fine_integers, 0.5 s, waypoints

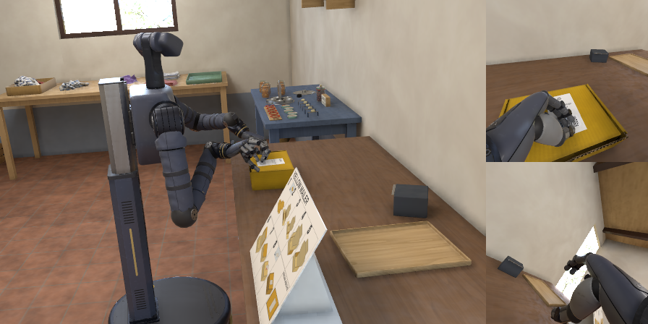R 396 -214 951, 56 -64 -53, 35 -40 85, 73, tips 15 3 124, 24 90 125, 7 91 125, -10 40 66, -21 39 60. L 448 30 878, -8 -59 -80, -99 17 -3, 3, tips 15 -38 124, 23 -56 125, 6 -56 126, -10 -40 66, -21 -39 59. Base. Camera -20 -1927 1517, 19 93 -31, 97 -22 -6
39639,-21380,95136,20202,7641,4231,7276,1491,271,12442,2400,9038,12509,667,9057,12517,-1002,4030,6577,-2103,3910,5952,44824,3006,87784,16734,-20027,5798,323,1510,-3798,12436,2335,-5610,12526,589,-5631,12559,-955,-4027,6590,-2092,-3893,5929,0,0,0

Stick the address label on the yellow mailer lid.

39650,-21374,95127,20199,7640,4234,7273,1498,281,12445,2392,9103,12491,664,9076,12519,-1002,4029,6584,-2079,3915,5960,45769,6251,91516,16734,-20013,5781,295,1524,-3812,12434,2334,-5616,12526,602,-5560,12585,-953,-4020,6587,-2073,-3892,5931,1,0,4
